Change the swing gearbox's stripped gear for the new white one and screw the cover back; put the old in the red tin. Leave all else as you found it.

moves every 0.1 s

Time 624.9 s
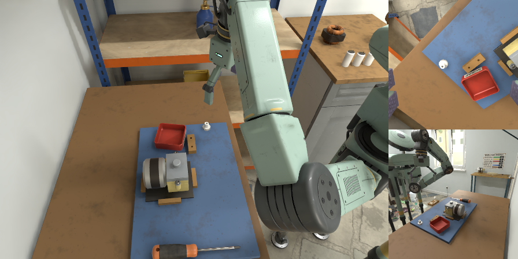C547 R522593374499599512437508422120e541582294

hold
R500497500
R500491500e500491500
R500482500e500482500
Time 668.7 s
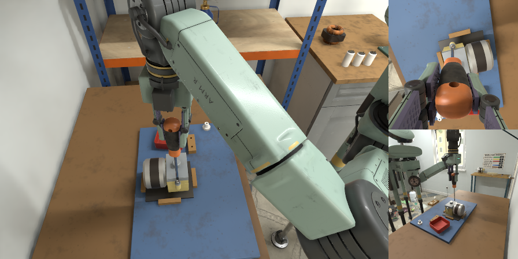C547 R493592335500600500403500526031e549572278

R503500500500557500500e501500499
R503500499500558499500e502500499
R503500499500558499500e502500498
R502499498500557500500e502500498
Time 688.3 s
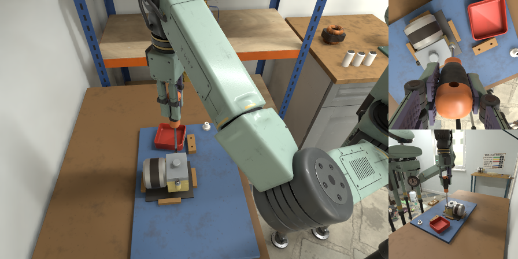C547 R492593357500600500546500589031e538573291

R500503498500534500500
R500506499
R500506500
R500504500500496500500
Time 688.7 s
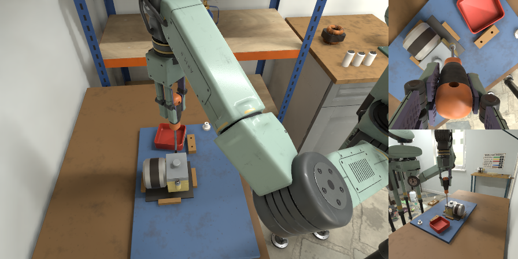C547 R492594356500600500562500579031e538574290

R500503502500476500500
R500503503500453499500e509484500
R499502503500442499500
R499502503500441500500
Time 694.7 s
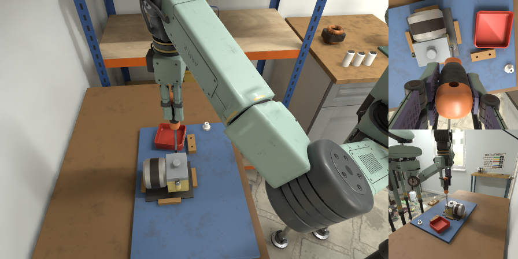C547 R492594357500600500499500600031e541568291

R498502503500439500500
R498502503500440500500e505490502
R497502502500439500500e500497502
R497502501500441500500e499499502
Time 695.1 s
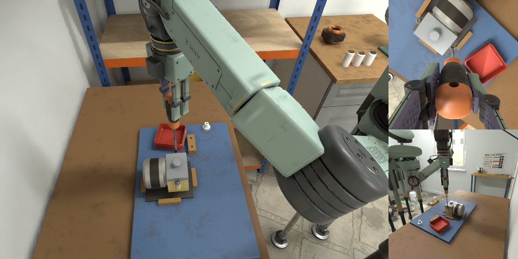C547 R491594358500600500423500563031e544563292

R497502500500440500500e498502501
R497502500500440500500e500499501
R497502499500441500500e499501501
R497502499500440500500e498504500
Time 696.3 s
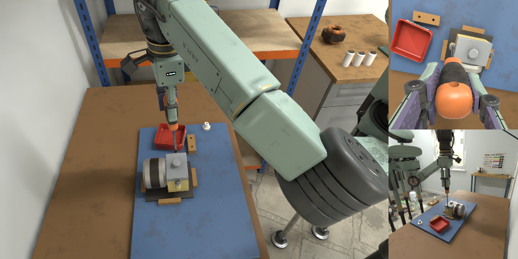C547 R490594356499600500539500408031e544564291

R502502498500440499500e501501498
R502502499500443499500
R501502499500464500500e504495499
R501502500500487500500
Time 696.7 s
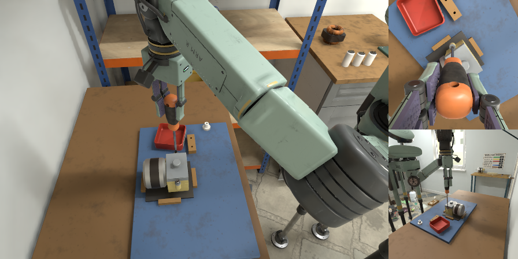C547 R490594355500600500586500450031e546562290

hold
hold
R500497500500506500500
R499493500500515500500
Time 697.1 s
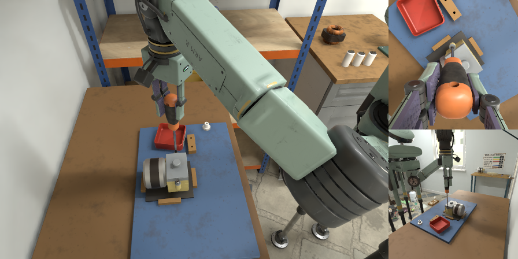C547 R490593355500600500584500445031e546562290

R498494501500532499500
R498497502500548500500
R497500502500555500500
R498500502500558500500
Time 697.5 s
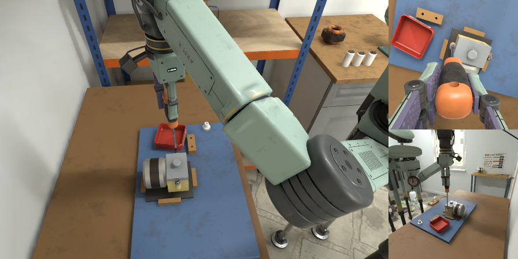C547 R489592356500600500527500404031e541567292

R499500503500558500500
R499500503500557500500
R500500503500558500500e495506503
R500500503500558500500e499500502
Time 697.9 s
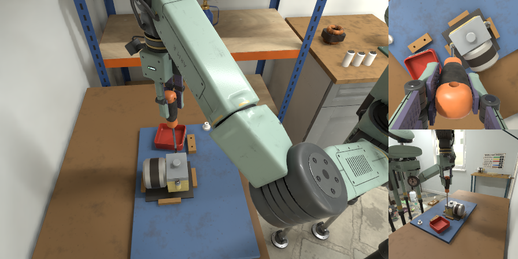C547 R489592357500600500445500416031e537572293

R501499503500558500500e500499501
R502500503500559500500e500500501
R502500502500557500500e500500500
R503500501500558500500e500500499
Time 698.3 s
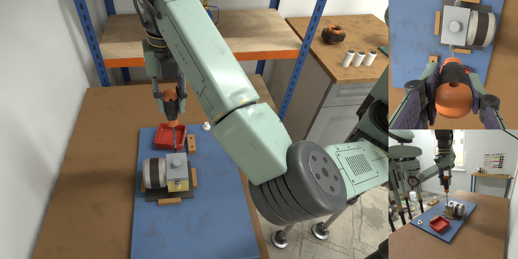C547 R490592358500600500401500489031e537572294

R503500501500557500500e501500499
R503500500500557500500e501500499
R503499500500557500500e501500498
R503499499500558500500e501500498
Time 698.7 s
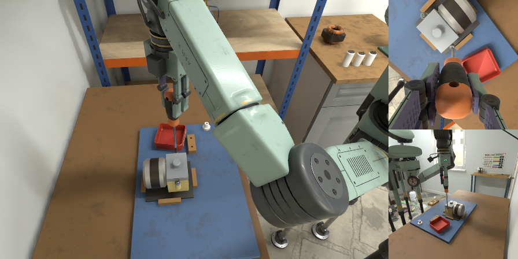C547 R491592358500600500426500568031e537572293

R502500498500557499500e501500499
R502500498500559499500e502500498
R502500498500557500500e502499497
R502500498500559500500e502500497
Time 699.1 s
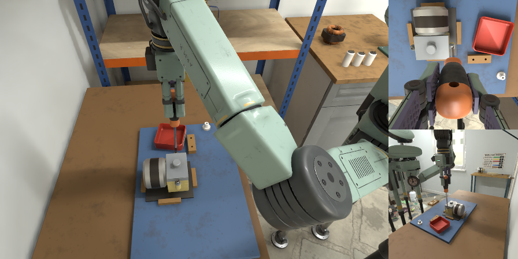C547 R492592358500600500505500600031e538572292

R501500497500558500500e501500498
R500500497500553500500e501500498
R500503498500534500500
R500506499500512500500
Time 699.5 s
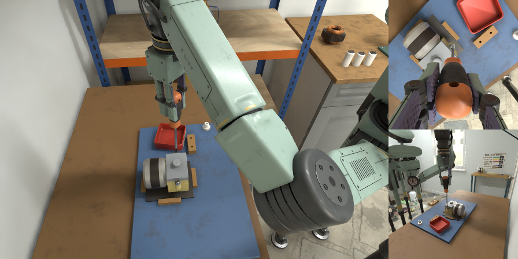C547 R492593357500600500562500578031e538573291

R499506500
R500504500500496500500
R500503502500475500500
R500503503500453499500e510484500
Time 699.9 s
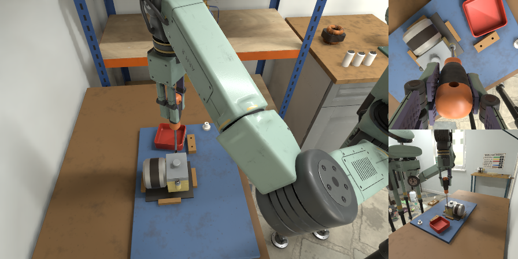C547 R492594357500600500542500591031e539573290

R499502503500442499500
R499502503500440500500
R498502503500441500500
R498502502500441500500e504492502
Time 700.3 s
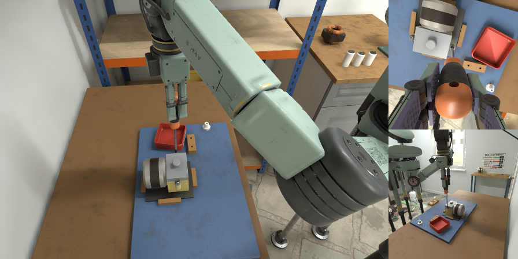C547 R492594358500600500457500590031e544564291

R497502502500440500500e500499501
R497502501500439500500e499499502
R497502501500439500500e499501501
R497502500500440500500e498502501
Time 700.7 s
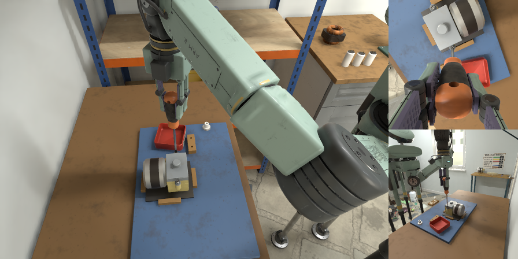C547 R490594359500600500403500524031e544563292

R497502499500439500500e498503500
R497502498500440500500e499503499
R497502498500441500500e501500499
R498502498500441500500e500502499
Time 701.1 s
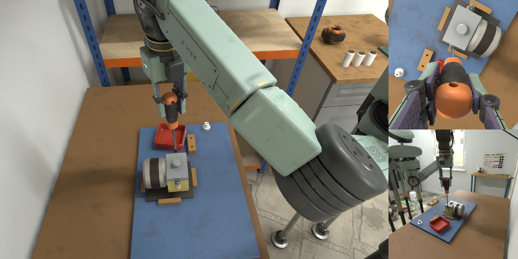C547 R489594358500600500420500440031e543564292

R499502497500440500500e502500498
R499502497500439500500e501501497
R500502497500439500500e501501497
R501502498500440500500e502500498
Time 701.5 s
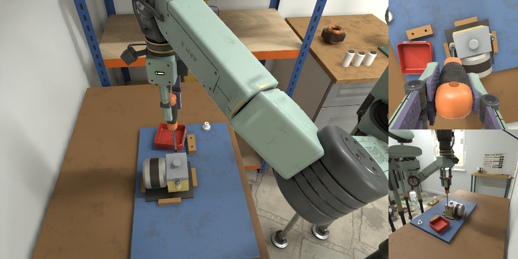C547 R489594356500600500497500400031e544564292

R502502498500440500500e502501497
R502502498500441500500e503499497
R502502498500440499500e501501497
R502502499500444499500
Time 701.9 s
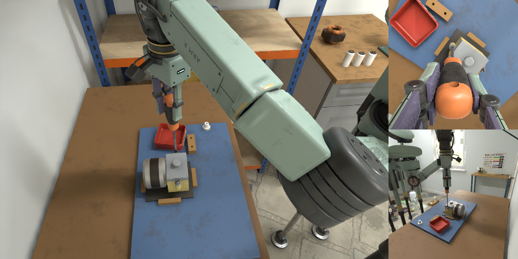C547 R490594356500600500574500433031e545563291

R501502499500464499500e504496499
R501502500500486500500
hold
hold
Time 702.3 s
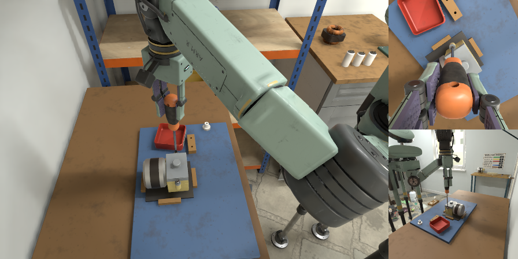C547 R490594356500600500587500451031e546562290

R499497500500506499500
R499493500500515499500
R499494501500532500500
R498498502500548500500
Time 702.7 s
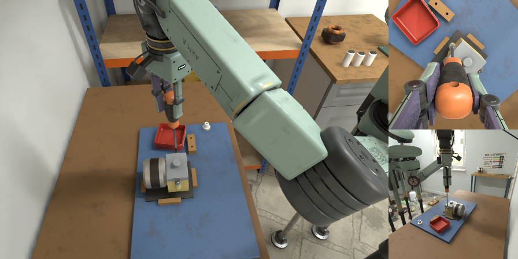C547 R490592356500600500565500424031e544563291

R497500502500555500500
R498500502500558500500
R499500502500557500500
R499500503500557500500
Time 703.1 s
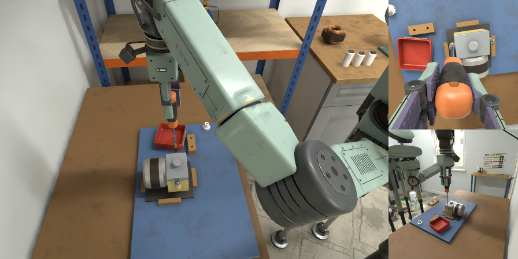C547 R489592357500600500485500401031e539571292

R500500503500558500500e495506503
R501500503500559500500e499500502
R501499503500559500500e500499501
R501499503500558500500e499500501
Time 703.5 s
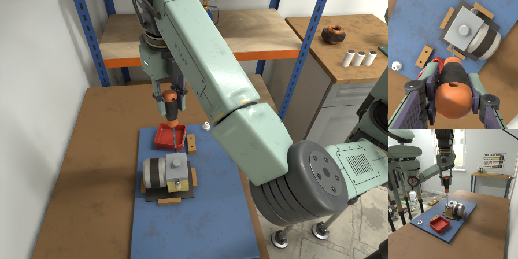C547 R489592358500600500415500448031e537572293

R502500502500557500500e500500500
R503500502500558500500e501500499
R503499501500558500500e501500499
R503499500500559499500e501500499
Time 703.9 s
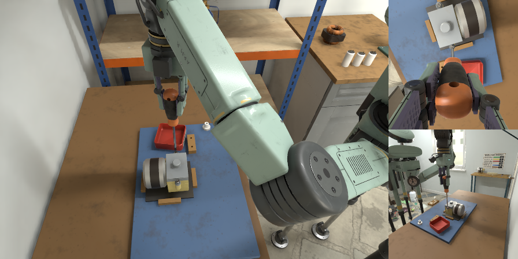C547 R491592359500600500405500531031e537572293

R503500499500558499500e501500498
R503500499500558500500e501500498
R503500499500557500500e502500498
R502500498500559500500e502500498
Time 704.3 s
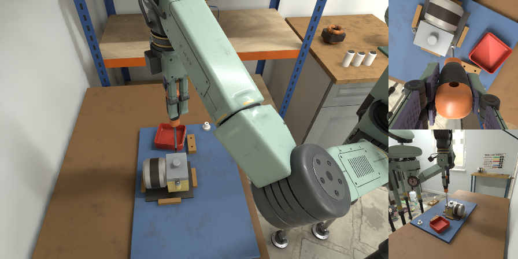C547 R492592358500600500463500593031e538572292

R501500498500558500500e502500497
R501500497500557500500e501500498
R501500497500558500500e501500498
R500500497500554500500e501500498
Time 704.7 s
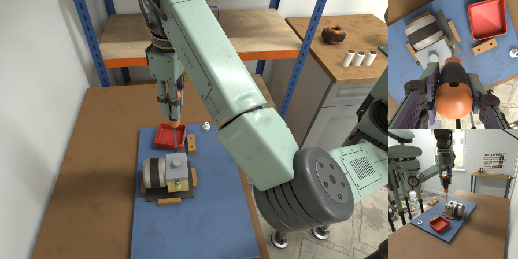C547 R492592357500600500546500589031e538572291

R500503498500534500500
R500506499
R500506500
R500504501500496500500
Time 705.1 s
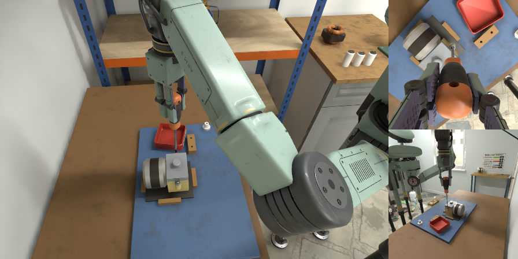C547 R492594356500600500562500579031e538574290

R500503502500476500500
R500503503500453499500e510484500
R499502503500442499500
R499502503500441500500
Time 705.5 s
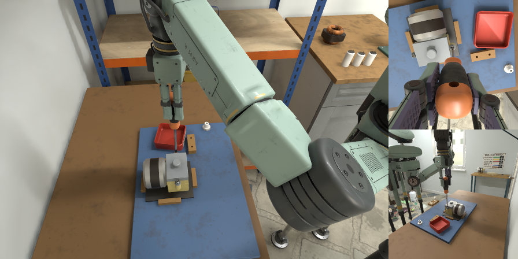C547 R492594358500600500500500600031e542568291

R498502502500440500500
R498502502500440500500e504491502
R497502502500440500500e500498502
R497502501500440500500e499500502
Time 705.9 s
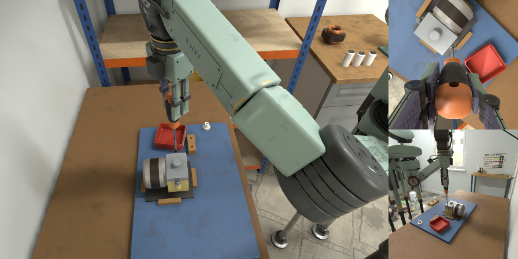C547 R491594358500600500423500563031e544563292

R497502500500441500500e497504501
R497502500500439500500e498502501
R497502499500440500500e499500501
R497502499500440500500e499501500
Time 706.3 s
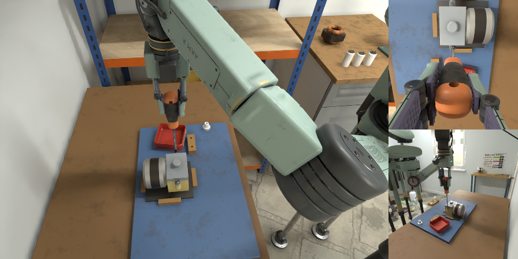C547 R490594358500600500402500480031e544563292

R497502498500440500500e501499499
R498502498500439500500e500502499
R499502497500440500500e502500498
R499502497500441500500e501501497
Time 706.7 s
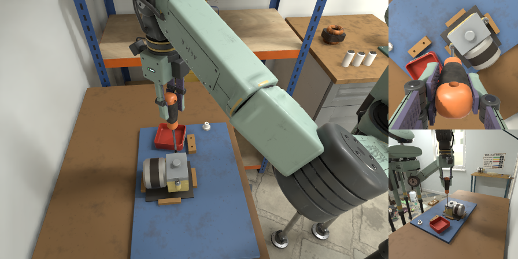C547 R489594357500600500454500411031e544563292

R500502497500441500500e501501497
R501502497500441500500e502500498
R501502498500439500500e501502497
R502502498500439500500e502499498
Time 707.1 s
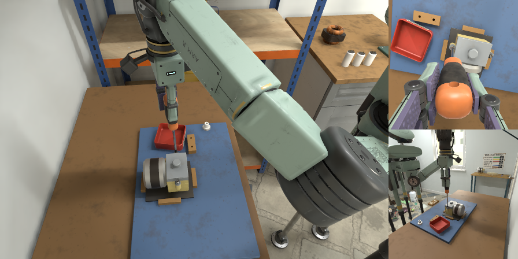C547 R490594356500600500540500408031e544563291

R502502498500440500500e501500498
R502502499500445500500e501502497
R501502499500465499500
R500502500500486499500
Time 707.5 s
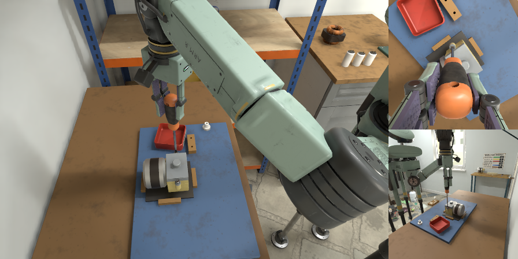C547 R490594355500600500586500450031e545563290

hold
hold
R500497500500506500500
R499493500500514500500
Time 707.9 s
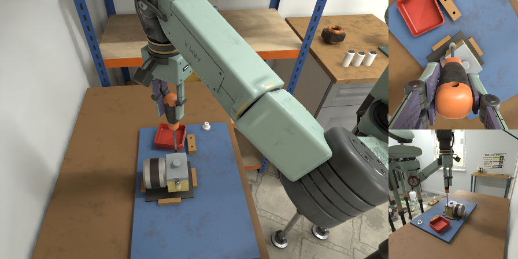C547 R490593355500600500583500445031e545563290

R498494501500532500500
R498497502500549500500e486517503
R498500502500556500500
R498500502500557500500
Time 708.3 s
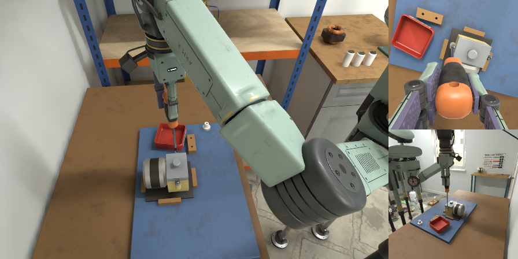C547 R489592356500600500527500404031e540569292

R499500503500557500500
R499500503500558500500e494506504
R500500503499558500500e499500502
R501499503500559500500e499498502
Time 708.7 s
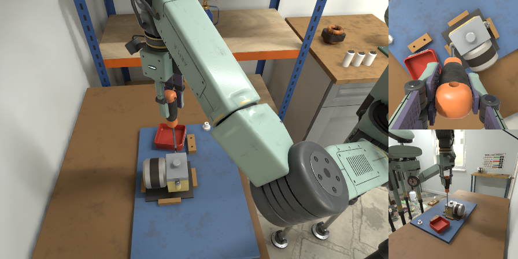C547 R489592357500600500444500417031e537572293

R501500503500558500500e499500501
R501500502500558500500e500500500
R502500502500558500500e500500500
R503499502500557500500e501499500
